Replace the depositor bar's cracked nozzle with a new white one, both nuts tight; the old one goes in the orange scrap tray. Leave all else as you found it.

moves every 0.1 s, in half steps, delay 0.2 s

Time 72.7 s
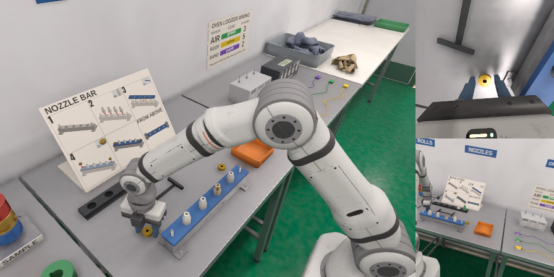C538 R457676364500600501597500474043e529560348

R502430502
R504410504
R513398509500504500500
R527402514500508500525
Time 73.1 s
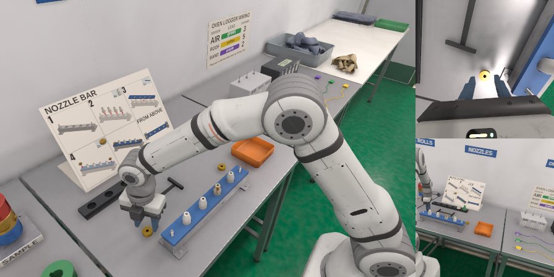C538 R457669364500600501597500474043e532557347

R552422524500514500500
R577448534500520500500
R593476543500524498500
R600492547500526498500
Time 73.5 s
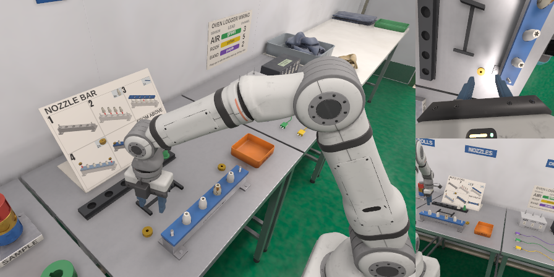C538 R464650368500600501595501468051e543549346

R602502549500528498500
R602502551500528500500
R600502547500526500500
R591506541500524500500
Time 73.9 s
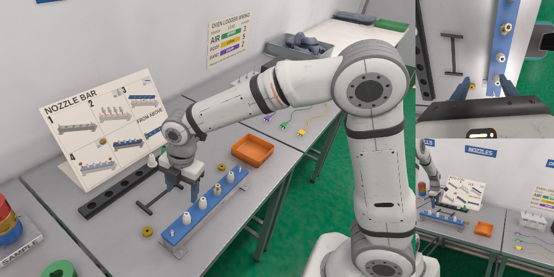C538 R481648376500600500588500453068e557542347

R568526531500518498500
R544548523500512498500
R519566513
R506570506
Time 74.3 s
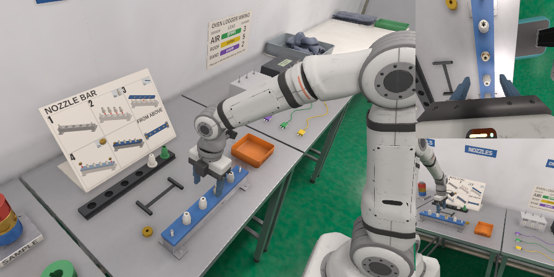C538 R499650385499600500579501439068e567539348

R502560500
R500544500
R502524500
hold
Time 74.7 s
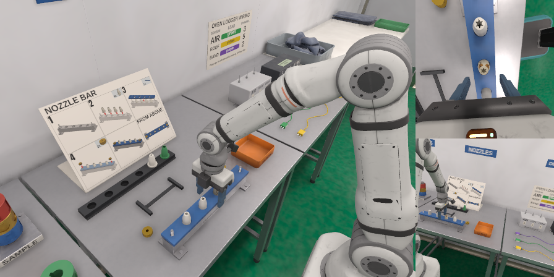C538 R502664386500600500578500438068e561541352

R500500500
R498498500500500500470
hold
R500500500
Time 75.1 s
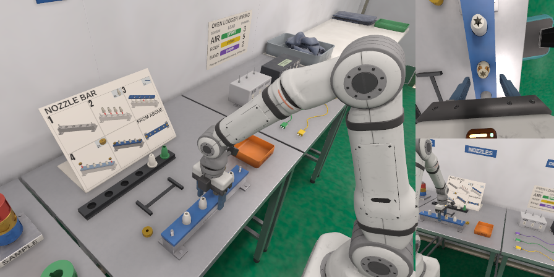C538 R502666386500600500578500438068e560542353

hold
hold
hold
hold
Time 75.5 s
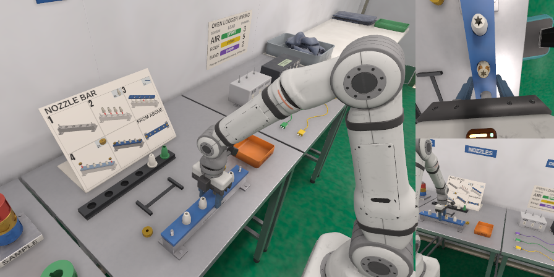C538 R502666386500600500578500438050e560542353

hold
R500484500
R500468500
R500456500
R500450500
R496442500
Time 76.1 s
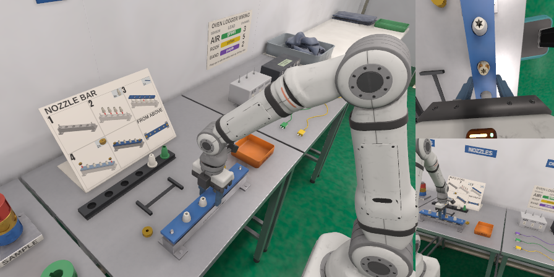C538 R502663386500600500578500438049e561541352

R490436501
R469450508
R445472518
R414492528500500500500
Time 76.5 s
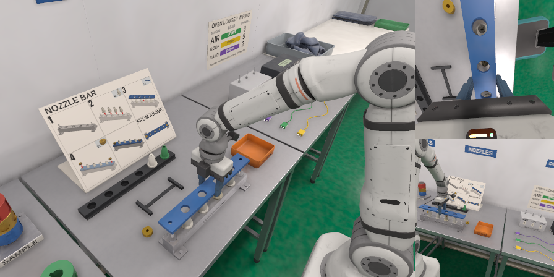C538 R501652386500600500578500438049e567539349

R394502536
R387508538
R391516538
R402536533
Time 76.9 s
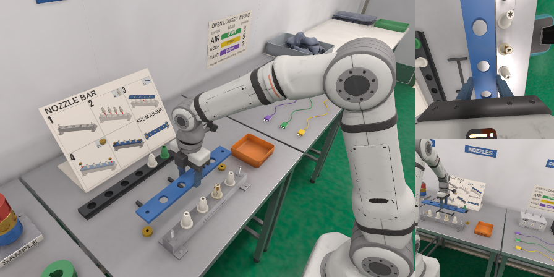C538 R483649392501600500578500438049e557543353

R420558528
R449582518
R477590510
R494578502
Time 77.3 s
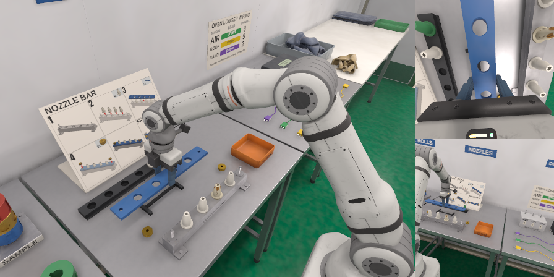C538 R467656398501600500578499438049e540555360

R498558500
R500540500
R502528500
R502514500
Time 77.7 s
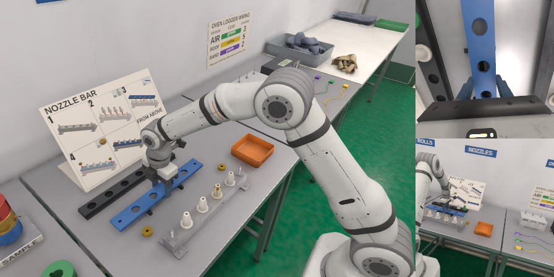C538 R463673399500600500578500438049e533562364

hold
hold
hold
R500498500
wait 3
R500500500500500500515
hold
hold
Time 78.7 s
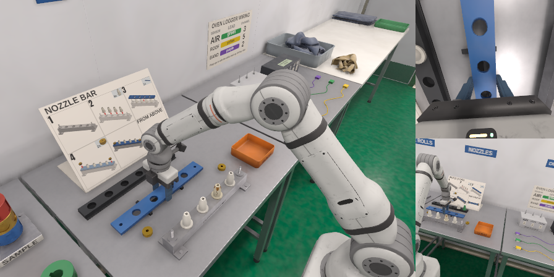C538 R463675399500600500578500438049e531563365

hold
hold
hold
hold
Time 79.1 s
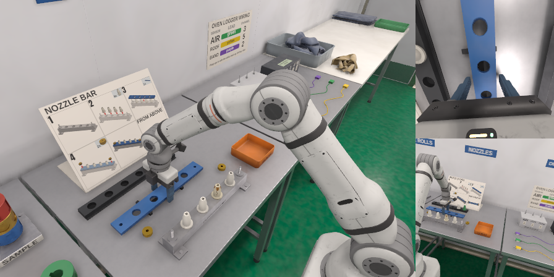C538 R463675399500600500578500438064e531563365

hold
R500482502
R498460504500500500476
R500430502
R504412500
R516400497
R532402496
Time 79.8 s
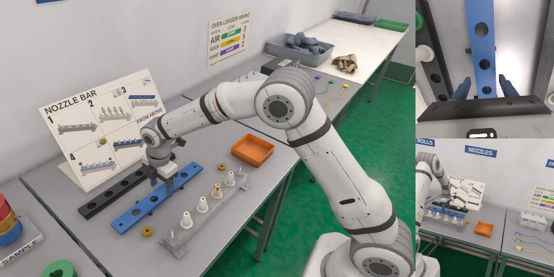C538 R463668400500600500578500438064e534561364

R560424492
R583448488
R601474485
R607488484
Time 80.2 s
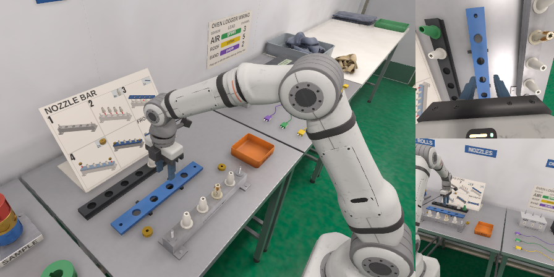C538 R469650399500600500578500437040e544552359

R611498484
R609500484
R597502487
R577504488
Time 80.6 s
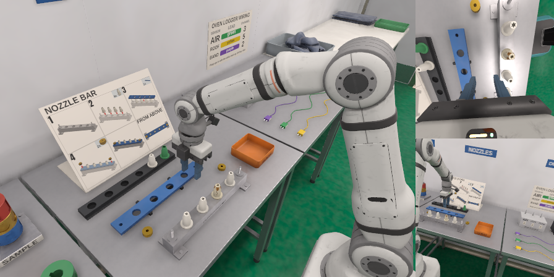C538 R490647396500600500578500438040e560542354

R550514492
R526520496
R510518499
hold
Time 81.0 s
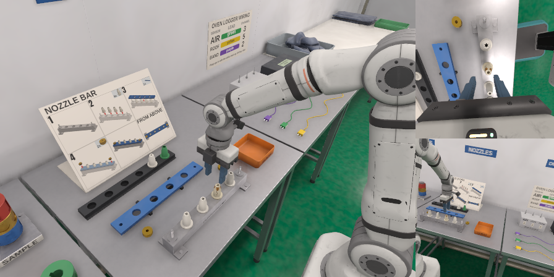C538 R506648393500600500578500438040e570538349

hold
hold
hold
hold
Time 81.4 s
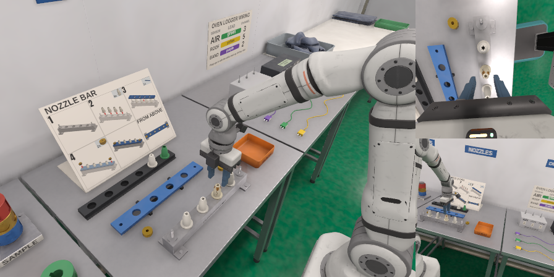C538 R507650393500600500578500438040e570538350

hold
R500514500
R500532500
R502550500
R502556498
R502550498
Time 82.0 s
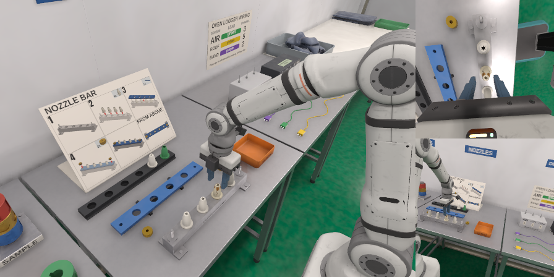C538 R507654393500600500578500438040e569539351

R500536500
R500518500
R500506500
hold
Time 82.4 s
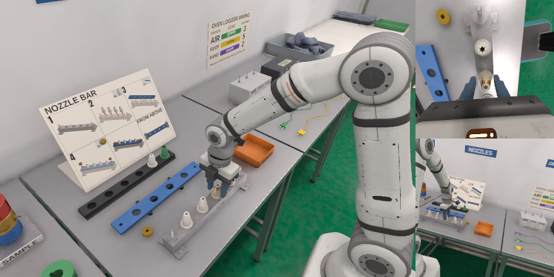C538 R507663393500600500578500438040e564541354

R500500500500500500473
hold
hold
hold
hold
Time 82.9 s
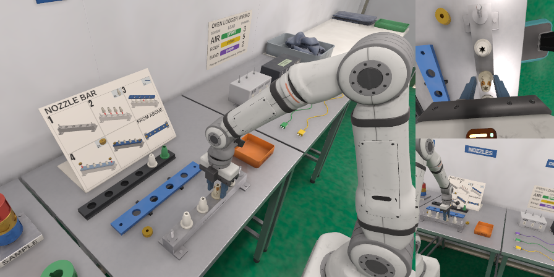C538 R507663393500600500578500438034e563541354

hold
hold
hold
R498486502
R498468502
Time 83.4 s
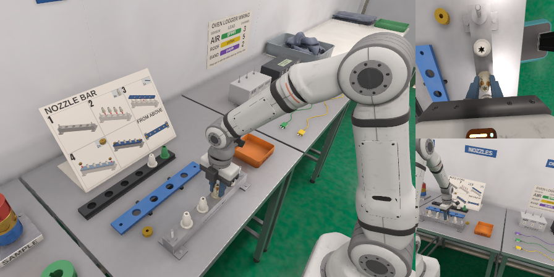C538 R507663393501600500578499438022e563541354

R498446502
R498434504
R504430506
R511436515
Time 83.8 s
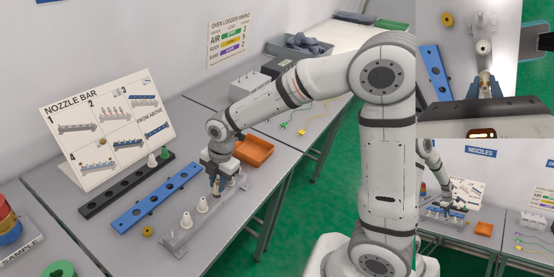C538 R507656393500600500578500438022e566540352

R525456538
R537476563
R549494587
R557500598
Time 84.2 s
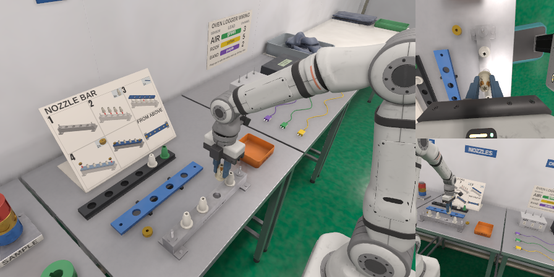C538 R510645398500600500578500438022e573537349

R562502604
R564500604
R564500604
R564500602
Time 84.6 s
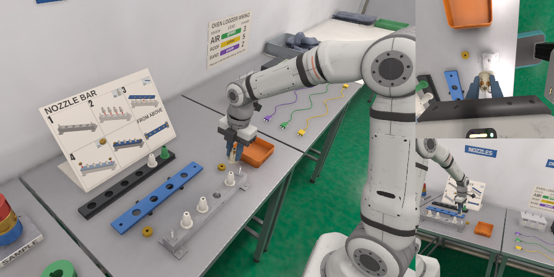C538 R522645417500600499578500437022e574539356

R562502602
R560504602
R558506600
R555510596
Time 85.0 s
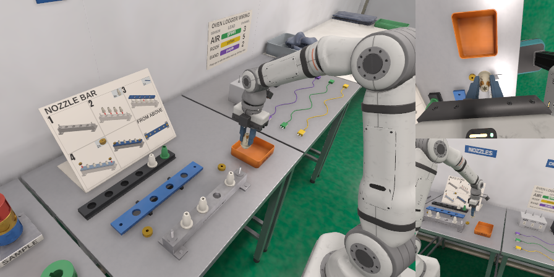C538 R534645438500600500578500438022e575541366

R544528577
R530548554
R514554527
R505546512
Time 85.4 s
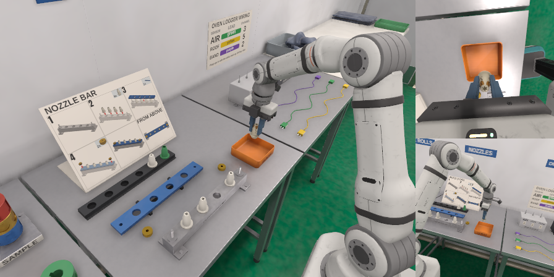C538 R544649455500600500578500437022e576546378

R502526502
hold
hold
hold
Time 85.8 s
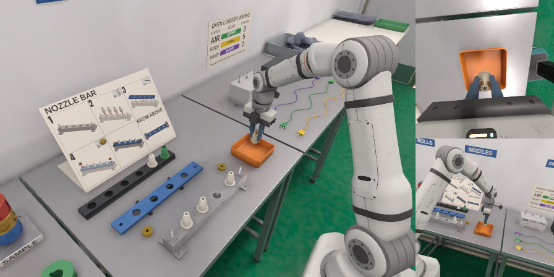C538 R546657457500600500578500438022e575550383

hold
hold
hold
R500500498
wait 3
R500516500
R500532500
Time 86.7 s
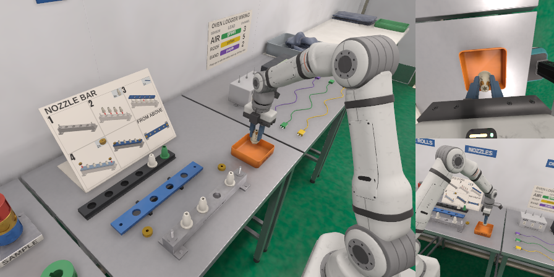C538 R546657457500600500578500438022e575550383

R500548502
R502552502
R502546500
R500536498
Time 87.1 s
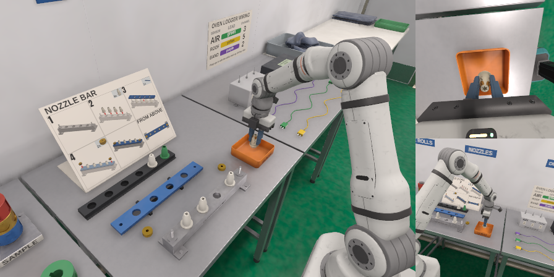C538 R545662457500600500578500438022e574551386

R500524498
R500518498
R500510500
hold
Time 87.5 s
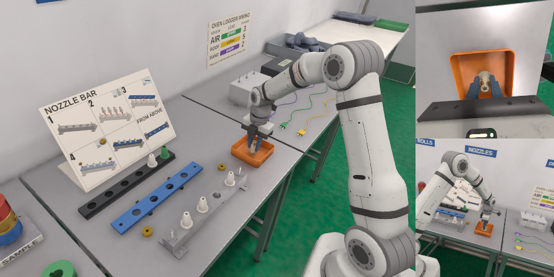C538 R546671457500600500578500438022e573554389

hold
R500500500
hold
hold
hold
R500500500500500500518
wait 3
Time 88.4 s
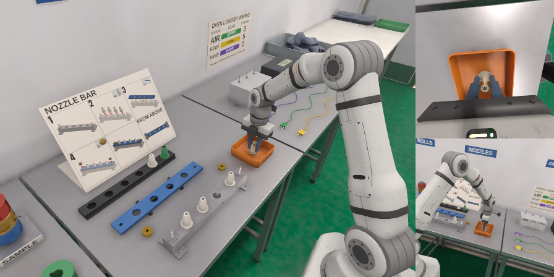C538 R546671457500600500578500438022e573554389

hold
hold
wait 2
R500482500
R502462500
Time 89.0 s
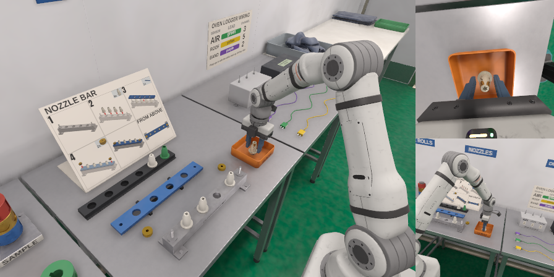C538 R546671457500600500578500438040e573554389

R500432500
R496418498
R475426492
R453452485
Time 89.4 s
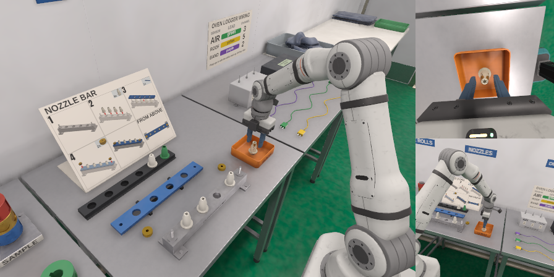C538 R546662457500600500578500438040e574552386

R422478480
R402492475
R387498468
R385500466
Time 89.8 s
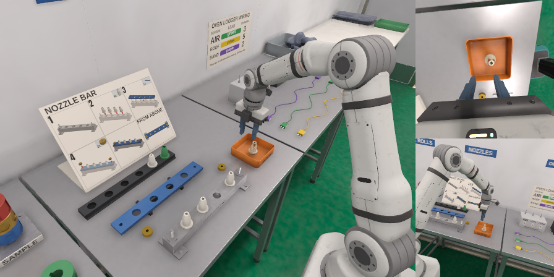C538 R535653454500600500578500437040e572549381

R383502468
R386502470
R386504470
R386504470
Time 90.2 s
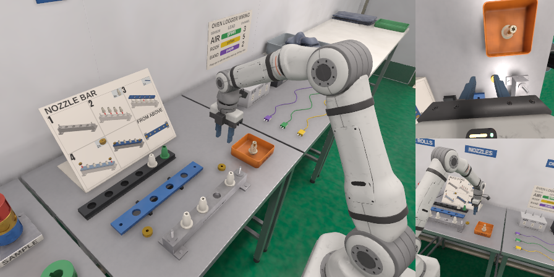C538 R512653448501600500578500438040e562552380

R386506472
R386506472
R386504470
R385500468
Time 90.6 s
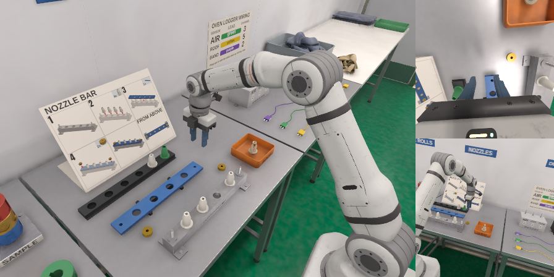C538 R489654442501600500578500437040e550558381

R385500468
R389500470
R400502473
R416506476
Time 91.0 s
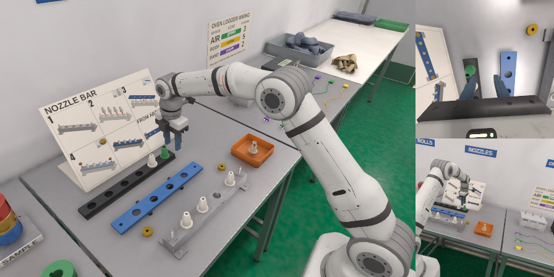C538 R466654436501600500578500438040e537568380

R445514484
R471522492
R490516497
hold
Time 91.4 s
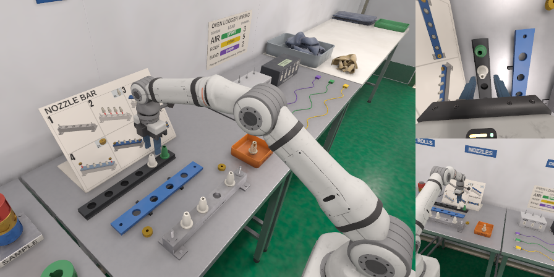C538 R451656432501600500578500437040e526578380

hold
hold
hold
hold
R500514502
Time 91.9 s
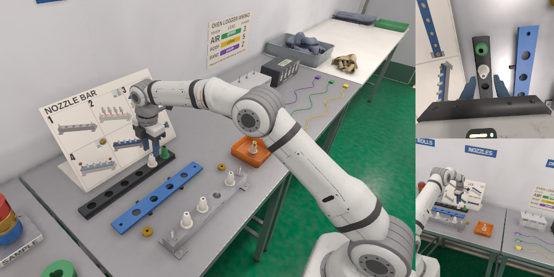C538 R450658432500600500578500438040e525580380

R498532504
R498550504
R498554504
R500548502
R500536500
